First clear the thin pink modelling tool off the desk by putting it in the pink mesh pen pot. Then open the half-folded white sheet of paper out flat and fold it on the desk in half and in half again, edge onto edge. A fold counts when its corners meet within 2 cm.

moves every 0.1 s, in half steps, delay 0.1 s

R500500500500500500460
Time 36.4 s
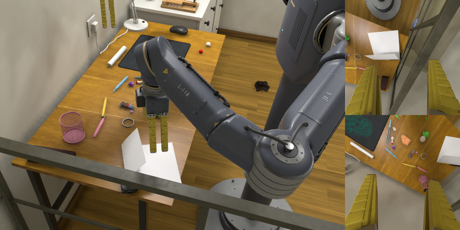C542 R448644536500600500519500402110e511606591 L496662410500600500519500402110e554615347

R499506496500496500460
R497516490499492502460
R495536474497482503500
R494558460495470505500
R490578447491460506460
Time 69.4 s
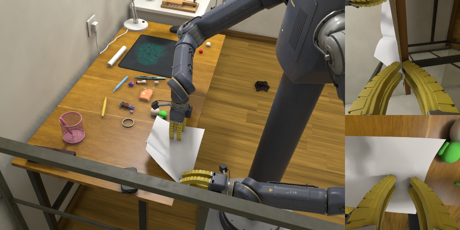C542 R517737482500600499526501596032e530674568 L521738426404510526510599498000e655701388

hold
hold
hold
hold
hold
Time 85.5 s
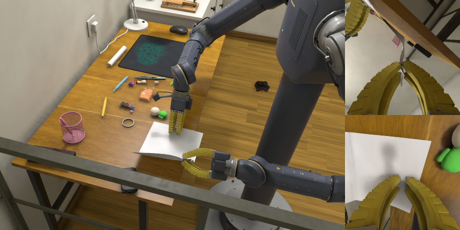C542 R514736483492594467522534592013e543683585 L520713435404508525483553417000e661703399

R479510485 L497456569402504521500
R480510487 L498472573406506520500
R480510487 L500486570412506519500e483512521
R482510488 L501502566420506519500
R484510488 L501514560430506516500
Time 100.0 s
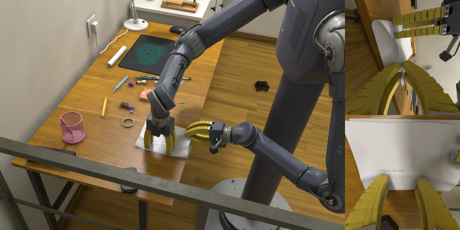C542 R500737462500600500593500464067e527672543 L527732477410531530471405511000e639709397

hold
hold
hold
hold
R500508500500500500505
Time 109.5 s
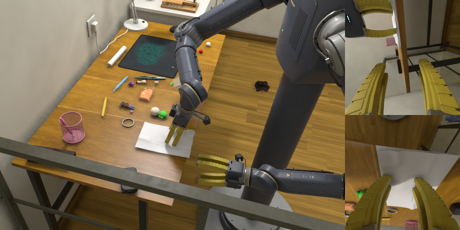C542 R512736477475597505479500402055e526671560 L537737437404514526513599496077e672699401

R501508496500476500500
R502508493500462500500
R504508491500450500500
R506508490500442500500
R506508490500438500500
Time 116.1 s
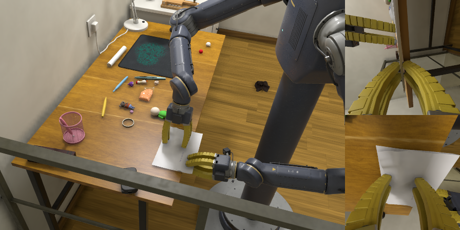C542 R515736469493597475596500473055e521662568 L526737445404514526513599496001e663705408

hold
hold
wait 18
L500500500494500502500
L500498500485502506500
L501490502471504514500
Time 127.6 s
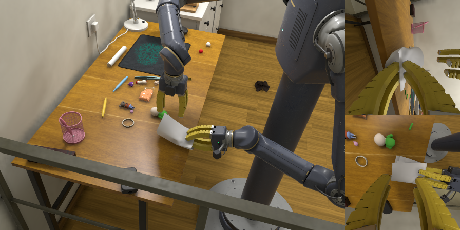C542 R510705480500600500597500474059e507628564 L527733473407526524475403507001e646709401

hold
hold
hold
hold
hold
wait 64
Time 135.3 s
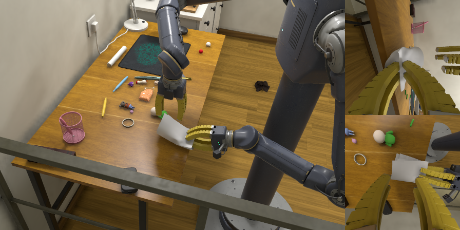C542 R508708476501600502597500474059e507630560 L527733473407526524475403507001e646709401

R488550470506500500500
R493542487506500500500
R496536499506502500500 L500500500500502500500
R494532500508504498500 L499498498500506500500
R493530504510508497500 L501498498500510500500
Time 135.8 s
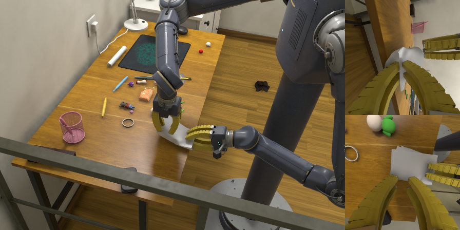C542 R506719470502600508596500473024e509637548 L527733473407526525475403507001e646709401

R492528508512512497500 L503496497500512500500
R494526510514514496500 L503496497500514500500
R496524507514514496500 L503498495500514500500
R498522507512512497500 L503500497500512500500
R500518506510510497500 L504500499500510500500
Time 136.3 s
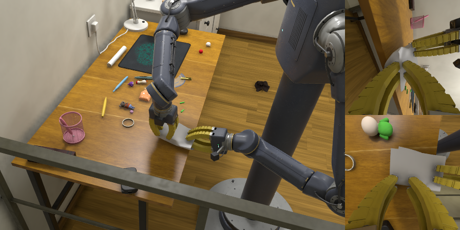C542 R504727472507598518593500464024e510639542 L527732472410526534476403510001e642706391

R499512504508508498500 L501500498500508500500
R501508502506504498500
hold
hold
L500500500
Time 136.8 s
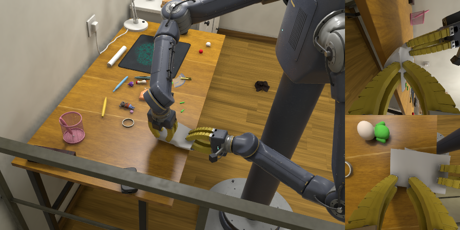C542 R504730473510597524591500459024e511640538 L528732472412526539476403511001e640704387

hold
hold
hold
hold
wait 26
R501500502500502500500 L500498500501502504500
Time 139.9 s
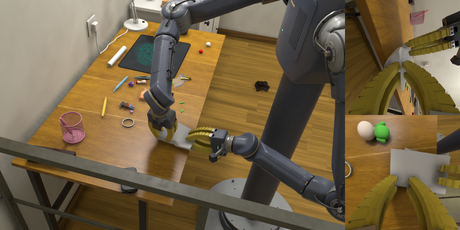C542 R504730473510597524591500459024e511640538 L528732472412526539476403511001e640704387

L500498500504502507500
R503502503500504500500 L502496499505504511500
R505504505500506500500 L502494501505506513500
R503504505500506500500 L501494502508506514500
R503502503500506500500 L502496501507506513500
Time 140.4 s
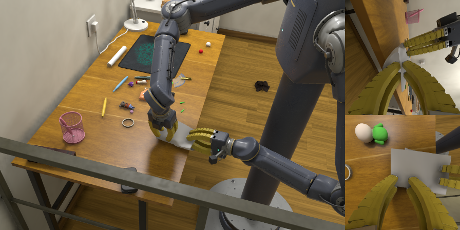C542 R505730474511597523589500455024e511640539 L528731472411516544486401507001e648706394

R503502503 L504500501504504509500
R502502501500502500500 L502502499502502506500
L502500499
L499500498
hold
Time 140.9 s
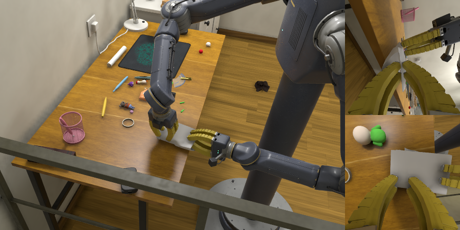C542 R505730474512597523588500453024e511641540 L529731472412511546491401505001e657707407

hold
L500500500
hold
hold
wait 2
R500500500500500500503 L500498500500500500530
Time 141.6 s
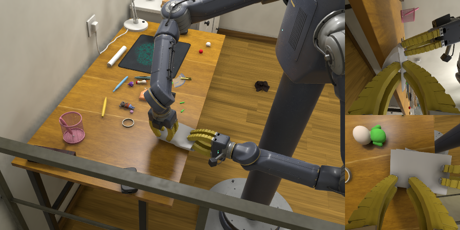C542 R505730474512597523588500453024e511641539 L529731471412511546491401505001e657707407

L500494500
L500492500
L500492500
L500492500
L500492500
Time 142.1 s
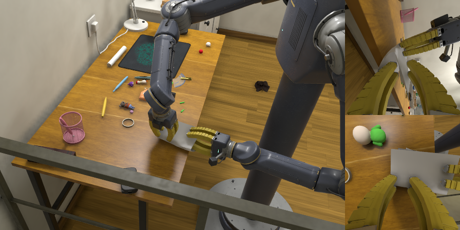C542 R505730474512597523588500453029e511641539 L529730472412511546491401505029e655707403

L500494500
L502494499
L511496495
R500498500 L522496490
R499490498 L542494481
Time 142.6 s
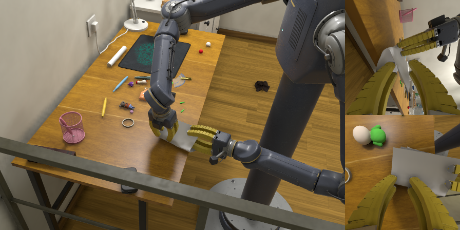C542 R505730474512597523588500453029e511641539 L530728471412511546490401505032e654706399

R499476496502500499500 L559492472
R497452490505500497500 L573484473e610466566
R498434486507500496500 L576474476e603460556
R507424480507500496500 L561474482
R519426478509500496500 L540480487
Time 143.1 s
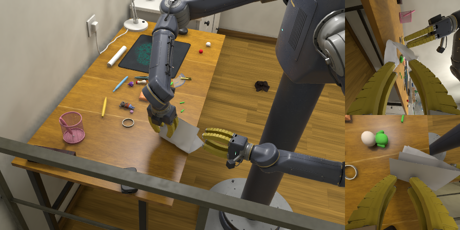C542 R505721472513596525588500453029e509634537 L545725465412511546490401505032e676699408

R524442481507500496500 L519490495
R523462486505500497500
R513484493
hold
R500500500
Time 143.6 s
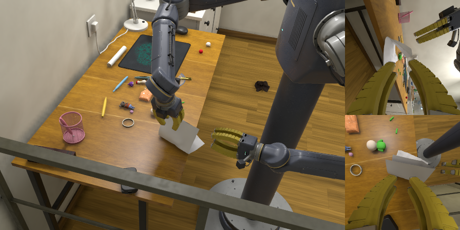C542 R509709468515594530589500454029e508623531 L551722463412511546490401505032e683695411

hold
hold
hold
R496506499498502501500 L499518504501496502512
R489516497495506503500 L498540509501490504500
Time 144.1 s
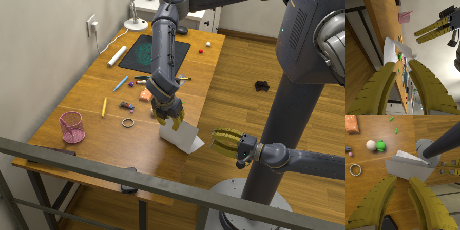C542 R509709468516594530588500453029e508623531 L551722463412511546491401505032e683695411

R479530497489508505500 L493562520504484507500e506510664
R470540495486510508500 L485574522504480509500e481510666
R470546495484512510500 L467560525504482507500
R474546496484512510500 L453538525501488504500
R484544500487508507500 L443518521500494500500
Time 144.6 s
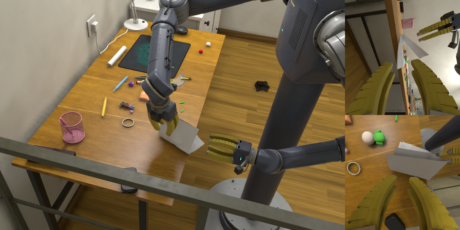C542 R504716467513597520585500447029e509630536 L547737468406504534496400501045e681698447

R494538508491504504500 L445506520
R500528508 L457498515
R503518505497500503500 L470498510
L485500504
hold
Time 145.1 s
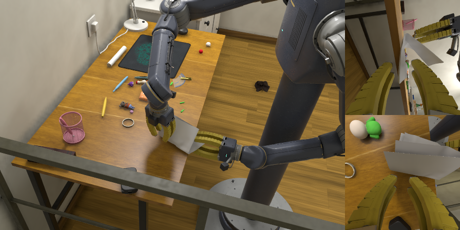C542 R502725468509599513582500443029e510637541 L535739472405503531497400501045e671703451

hold
hold
L500498500500500500460
L500498500500500500460
L500500500500500500460
hold
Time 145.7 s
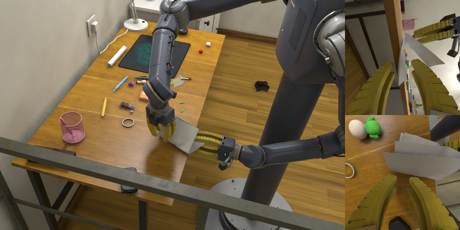C542 R502725468509599513582500443029e510637541 L534738473405504532496400501045e670704451

L500500500500500500460
hold
hold
hold
hold
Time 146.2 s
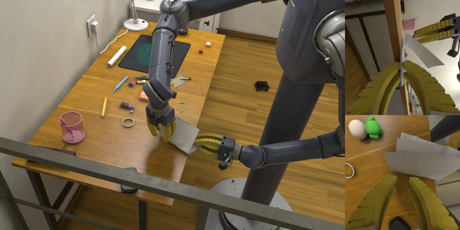C542 R502725468509599513582500443029e510637541 L534738473405504532496400501001e670704451

hold
hold
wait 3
R503504503
R506508507
R509512512
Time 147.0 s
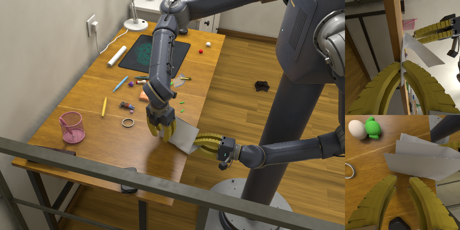C542 R503726469509599513582500443029e510638541 L534738473405504532496400501001e670704451

R512512515500504500500
R517514518500506500500
R517514518500510500500
R516516521500512500500
R513516519500512500500
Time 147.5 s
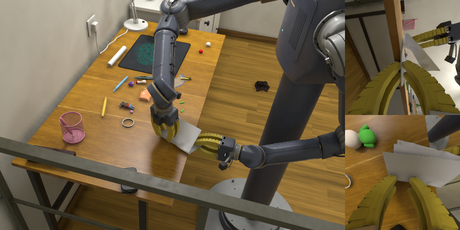C542 R506729473509599512579500439029e510639545 L534738473405504532496400501001e670704451

R513516517501512498500
R510516514503512497500
R507514513501510498500
R506512509502508499500
R503506505
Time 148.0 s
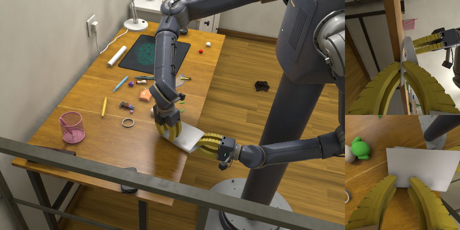C542 R509733477512599512572500431029e511642549 L534738473405504532496400501001e670704451

R501504502500502500497
hold
R500502500
hold
hold
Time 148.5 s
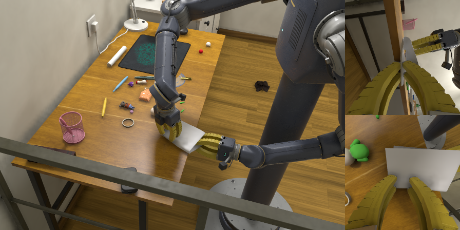C542 R509734477512599512572500430028e511642549 L534738473405504532496400501001e670704451

hold
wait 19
R500504500501504498500
R502508499505508497500
R502512499507512494500
R502516499507512494500
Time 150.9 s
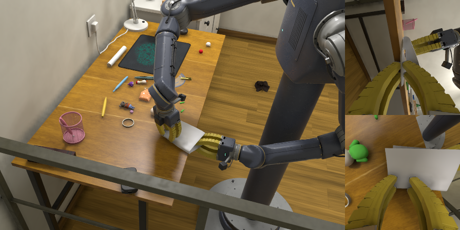C542 R509734477514598513570500428028e511642548 L534738473405504532496400501001e670704451

R502520501507508494500
R502516499505504495500
R500510500503502495500
R500508500
R500498500
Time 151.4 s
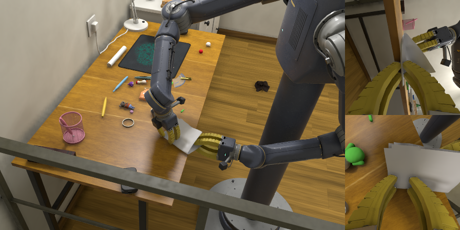C542 R509736477519597516565500424028e511644545 L535738473405504532496400501001e670703451

R499486498502500499500
R499464496503498497500
R501444489507496494500
R511436480510492489500
R525440469511492487500
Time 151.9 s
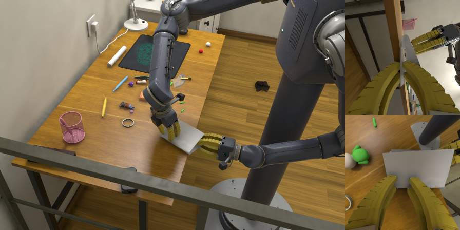C542 R509730476521596519566500425028e510639543 L534738473405504532496400501001e670704451

R531462469510492489500
R522486482
hold
hold
R500500500
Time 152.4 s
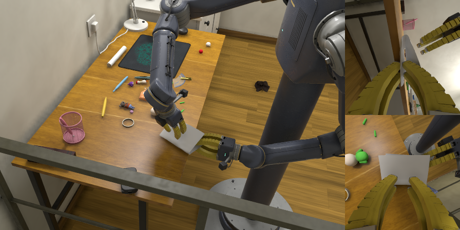C542 R514721471526593526570500428028e509633534 L534738473405504532496400501001e670704451

hold
hold
R512498489501498498500
R525496479505498497500
R532494473505496497500
R529494476505496497500
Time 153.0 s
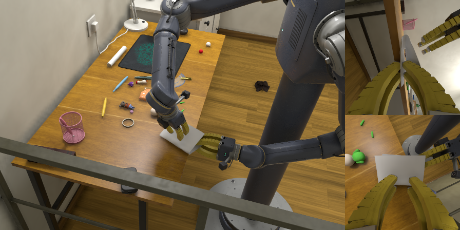C542 R518721468528592528570500429028e510633531 L534738473405504532496400501001e670704451

R523496484503498495500
R515498488503498497500
R509500494
hold
hold
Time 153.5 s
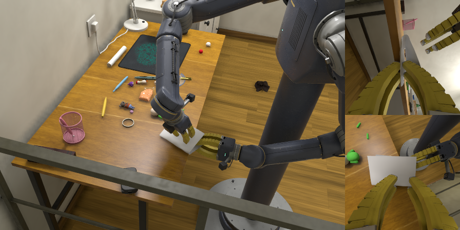C542 R522720464529591531572501431028e511632525 L534738473405504532496400501001e670704451

hold
hold
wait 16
R502518501500498500500
R505536503500496500500
R507544504500494500500
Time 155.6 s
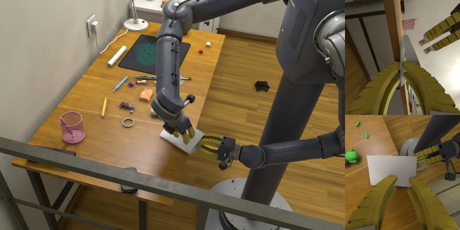C542 R523724464529590531573500432028e512635524 L534738473405504532496400501001e670704451

R505540503498494501500
R502532501
R500524500500502500500
R499516496500506500500
R497512495500508500500
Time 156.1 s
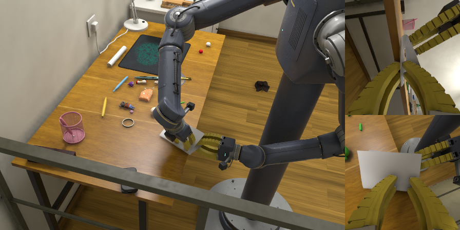C542 R523731465529590531574500433028e514640524 L534738473405504532496400501001e670704451

R497510495500508500500
R497510497500508500500
R499510496500508500500
R499508496500506500500
hold
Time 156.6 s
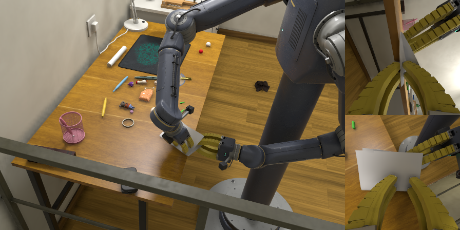C542 R523734464531590529569500427028e515643523 L534738473405504532496400501001e670704451

R499500498498502501500
R500500500
hold
hold
hold
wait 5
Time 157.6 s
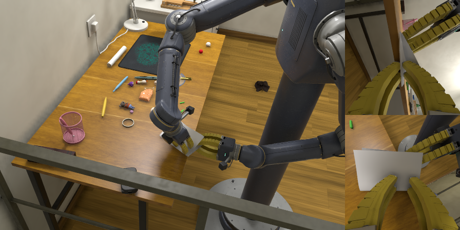C542 R522734463531591528568499427028e515643523 L534738473405504532496400501001e670704451

hold
hold
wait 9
R500506500 L500500500500500500518
R500512500
R500514500
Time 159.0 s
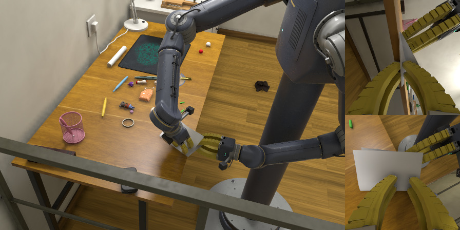C542 R522735463531591528568499427028e515643523 L534738473405504532496400501001e670704451

R500512500
hold
L502500499
R501510502 L512500497
L527500493
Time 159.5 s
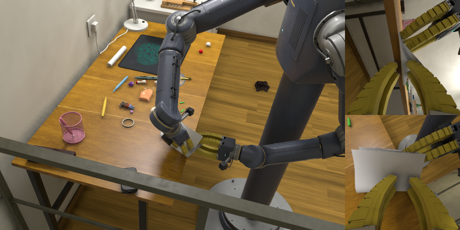C542 R522735463531591528568500426028e516644523 L535738473405504532496400501020e670703451

L548500487
L566496483
R498510501502496499500 L577486480
R493510498502490499500 L577476480
R491510496500480500500 L560474484
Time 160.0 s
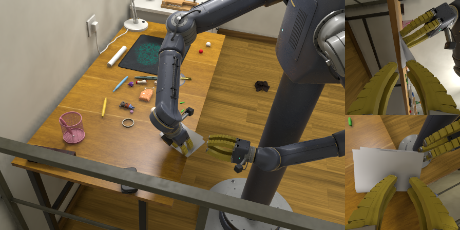C542 R522735463531591529569500428028e516644523 L550737468405504532496400501020e682697450

R486510495497474503500 L539478490
R482510494493468506500 L519488493
R480512493489466507500
R479512491486464508500
R480514493480464511500
